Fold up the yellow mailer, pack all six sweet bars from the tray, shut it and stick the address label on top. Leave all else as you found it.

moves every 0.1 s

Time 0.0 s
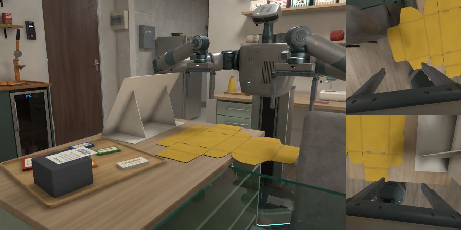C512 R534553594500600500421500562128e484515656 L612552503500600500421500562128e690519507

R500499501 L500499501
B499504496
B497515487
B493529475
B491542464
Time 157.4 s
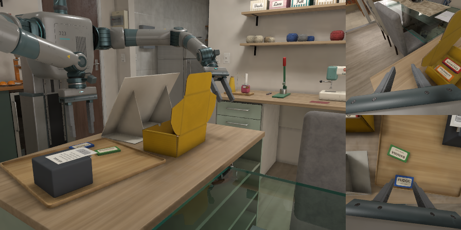C512 R416574494505600495433500426064e364478433 L559548540529571436412495453056e506473657

hold
hold
R500499501
hold
R499498501
hold
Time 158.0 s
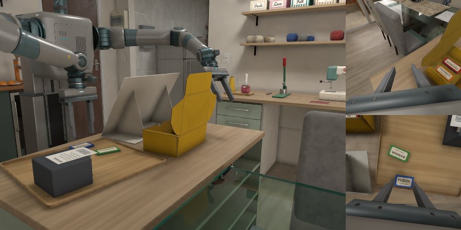C512 R416574494505600495433500426064e364478433 L559548540529571437412495453056e506473657

hold
hold
R497515501500501500538
R496530500
R495536500500502500500
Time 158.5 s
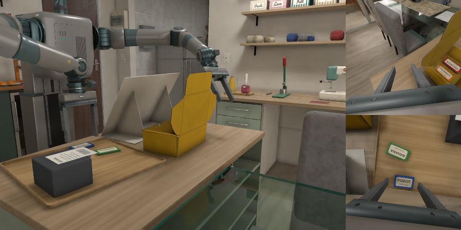C512 R415580494505600495433500426102e364481434 L559548540529571437412495453056e506473657

R496529500500502500500
R497517501
R498507501
hold
hold
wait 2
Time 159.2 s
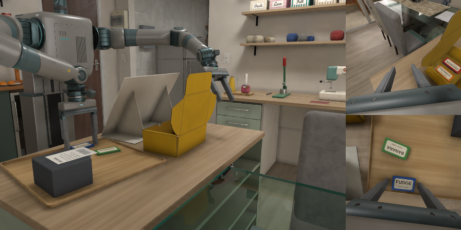C512 R414586494505600495431500427102e365487434 L559548540529571437412495453056e506473657

R499499500500500500460
R499499500500500500460
R499499500500500500479
hold
R499494500
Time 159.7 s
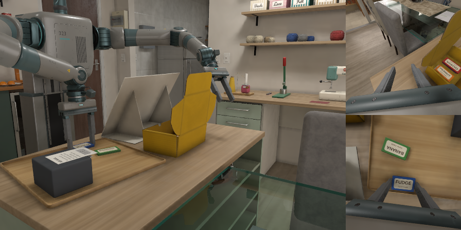C512 R414586494505600495431500427079e364487434 L559548540529572437412495453056e506473657

R499486501
R499475501e499481498
R499465501
R499466500
R499478500
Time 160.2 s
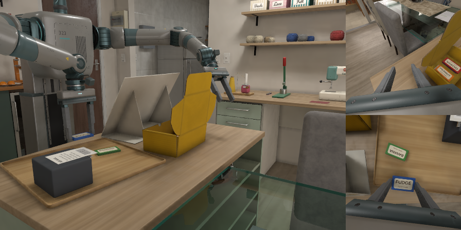C512 R414574494505600495431500427079e363480433 L559548540529571437412495453056e506473657

hold
hold
R500499501
hold
hold
hold
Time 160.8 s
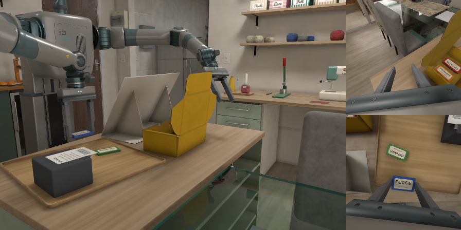C512 R414573494505600495431500427079e363478433 L559548540529571437412495453056e506473657

R499499501
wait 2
R503472499
R510449496
R531445489500499500500e507461503
R552462481e521471507
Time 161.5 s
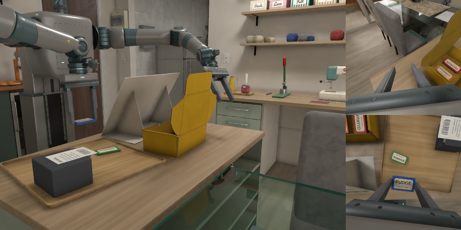C512 R418561493505600495432500427079e363470433 L558548540529571437412495453056e506473657

R569481475500498500500e534484511
R576492472500498500500e540495513
R577498472500498499500e543500515
R577499475499498499500
R577499486499497498500
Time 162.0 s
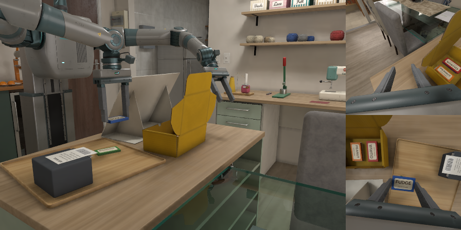C512 R454556481504600496434499425079e379466439 L559548540529572437412495453056e506473657

R578499500499495498500
R574500521499493499500e564507536
R568500538499492499500e565505542
R563501551499491499500e565506548
R560503555499492498500e561510551
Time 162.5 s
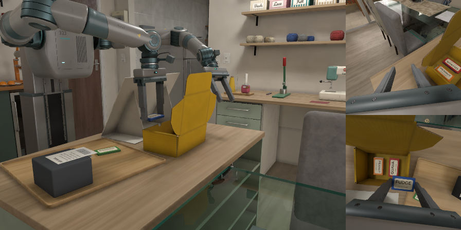C512 R485556494504600496443499418079e406468455 L559549540529572437412495453056e506473657

R562512546500494499500e557519554
R561521532500496499500e551527554
R544519516e535523540
R522512507
hold
